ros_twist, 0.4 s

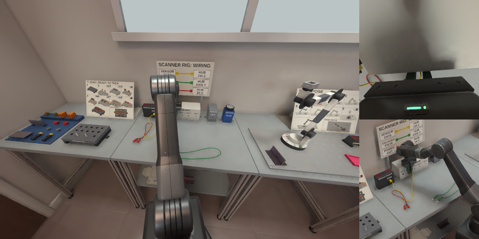R 708 -46 54, -2 0 -100, -21 -98 0, 14. Base. Head -6 36. Camera -82 -8 589, 80 -8 -59, -10 -100 0

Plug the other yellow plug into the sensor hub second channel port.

twist: {linear: {x: 0.004, y: 0.000, z: 0.000}, angular: {x: 0.00, y: 0.00, z: 0.00}}
gripper: {position: 0.007}
cmd_vel: {linear: {x: -0.001, y: 0.000}, angular: {z: 0.001}}
head: {pan: 0.00, tilt: 0.00}
